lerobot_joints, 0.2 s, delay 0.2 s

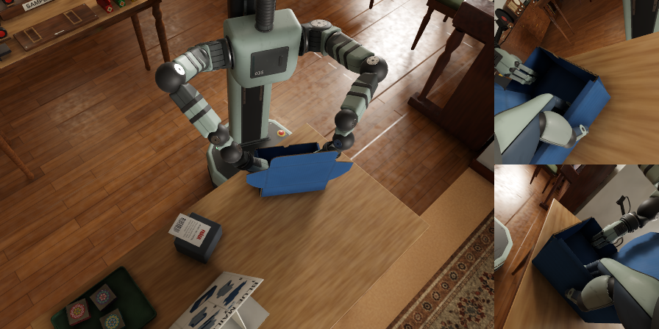R joints 129 35 28 105 8 -29 -93, 474 -143 814, 0 -1 -100, 15 99 -1, 3, tips 13 34 103, 19 50 104, 3 50 104, -10 51 101. L joints 105 20 71 78 66 -32 -131, 496 88 807, 2 30 -95, 24 93 29, 4, tips 13 -32 103, 17 -49 104, 3 -49 103, -11 -46 99. Torso joints 605. Base. Camera 1161 -399 2017, -52 16 -84, 28 96 1
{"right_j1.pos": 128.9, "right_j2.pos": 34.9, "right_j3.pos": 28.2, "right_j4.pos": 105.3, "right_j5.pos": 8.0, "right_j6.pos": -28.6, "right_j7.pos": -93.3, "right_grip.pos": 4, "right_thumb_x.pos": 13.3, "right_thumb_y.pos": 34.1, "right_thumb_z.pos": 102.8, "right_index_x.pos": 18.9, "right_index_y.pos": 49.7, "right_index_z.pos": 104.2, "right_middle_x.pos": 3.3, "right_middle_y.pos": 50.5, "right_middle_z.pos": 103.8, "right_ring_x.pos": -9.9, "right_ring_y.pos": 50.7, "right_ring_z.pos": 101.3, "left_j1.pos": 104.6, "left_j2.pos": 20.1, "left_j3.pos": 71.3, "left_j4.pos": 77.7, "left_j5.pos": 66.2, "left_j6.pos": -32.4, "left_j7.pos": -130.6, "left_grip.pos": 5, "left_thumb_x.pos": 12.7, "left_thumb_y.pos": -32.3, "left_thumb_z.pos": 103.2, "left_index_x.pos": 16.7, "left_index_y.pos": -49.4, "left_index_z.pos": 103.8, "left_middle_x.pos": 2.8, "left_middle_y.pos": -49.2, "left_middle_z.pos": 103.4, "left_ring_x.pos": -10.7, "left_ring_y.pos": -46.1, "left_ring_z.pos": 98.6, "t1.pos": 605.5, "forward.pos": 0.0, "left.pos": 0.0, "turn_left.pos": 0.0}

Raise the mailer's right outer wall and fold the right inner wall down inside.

{"right_j1.pos": 130.7, "right_j2.pos": 34.4, "right_j3.pos": 28.8, "right_j4.pos": 106.1, "right_j5.pos": 8.7, "right_j6.pos": -29.2, "right_j7.pos": -91.7, "right_grip.pos": 1, "right_thumb_x.pos": 18.1, "right_thumb_y.pos": 65.7, "right_thumb_z.pos": 82.3, "right_index_x.pos": 16.9, "right_index_y.pos": 34.7, "right_index_z.pos": 97.4, "right_middle_x.pos": 3.6, "right_middle_y.pos": 44.1, "right_middle_z.pos": 101.2, "right_ring_x.pos": -9.6, "right_ring_y.pos": 48.2, "right_ring_z.pos": 100.3, "left_j1.pos": 106.5, "left_j2.pos": 20.3, "left_j3.pos": 71.4, "left_j4.pos": 78.7, "left_j5.pos": 67.3, "left_j6.pos": -33.3, "left_j7.pos": -130.0, "left_grip.pos": 0, "left_thumb_x.pos": 15.9, "left_thumb_y.pos": -63.5, "left_thumb_z.pos": 85.1, "left_index_x.pos": 16.7, "left_index_y.pos": -33.6, "left_index_z.pos": 97.0, "left_middle_x.pos": 3.2, "left_middle_y.pos": -45.3, "left_middle_z.pos": 101.9, "left_ring_x.pos": -9.2, "left_ring_y.pos": -39.5, "left_ring_z.pos": 95.9, "t1.pos": 605.1, "forward.pos": 0.0, "left.pos": 0.1, "turn_left.pos": 0.0}
